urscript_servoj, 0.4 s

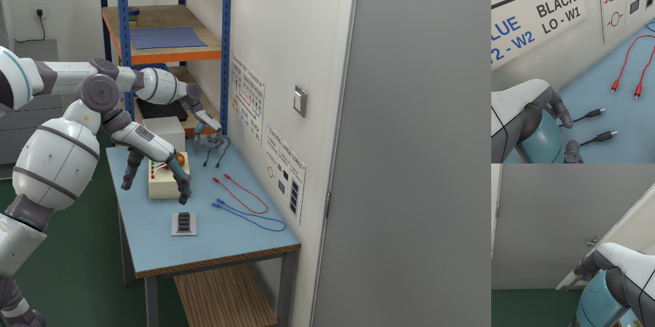R joints 79 32 -41 116 48 -113 53, 655 -111 1304, 0 0 -100, 100 0 0, 119, tips 21 -13 152, 30 130 154, 6 130 155. L joints 42 74 -55 30 138 -55 -54, 449 952 857, -6 -25 -97, -98 -18 11, 11, tips 24 -36 133, 27 -81 135, 9 -54 93. Torso joints 554. Base. Camera 1094 -1122 1974, -19 86 -48, 97 24 4
servoj([1.3747, 0.5613, -0.7155, 2.0159, 0.8447, -1.9795, 0.9230]) # right
rq_move(0) # right
set_thumb([0.021, -0.013, 0.152]) # right
set_index([0.030, 0.130, 0.154]) # right
set_middle([0.006, 0.130, 0.155]) # right
servoj([0.7293, 1.2961, -0.9627, 0.5275, 2.4150, -0.9645, -0.9351]) # left
rq_move(232) # left
set_thumb([0.024, -0.036, 0.133]) # left
set_index([0.027, -0.081, 0.135]) # left
set_middle([0.009, -0.054, 0.093]) # left
set_torso([0.554])
set_base([0.000, 0.000, 0.0000])

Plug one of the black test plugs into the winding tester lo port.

servoj([1.3745, 0.5617, -0.7148, 2.0171, 0.8453, -1.9799, 0.9234]) # right
servoj([0.6433, 1.3387, -0.9553, 0.6679, 2.4543, -0.8688, -0.8935]) # left
rq_move(231) # left
set_index([0.026, -0.081, 0.135]) # left
set_base([0.000, 0.000, -0.0004])
